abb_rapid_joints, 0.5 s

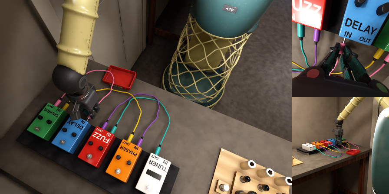R joints 133 14 0 88 -14 -45 2, 827 -359 925, 0 0 -100, -4 -100 0, 13. Torso joints 605. Camera 1003 -72 1575, -42 -17 -89, -39 92 1
MoveAbsJ [133.1,14.2,0.3,88.0,-13.8,-45.2,1.9], vmax, fine, tool0;
g_MoveTo 13.1;
Set_torso [605.3];

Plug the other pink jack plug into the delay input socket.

MoveAbsJ [132.6,14.1,0.4,87.0,-13.7,-45.7,1.9], vmax, fine, tool0;
g_MoveTo 0.2;
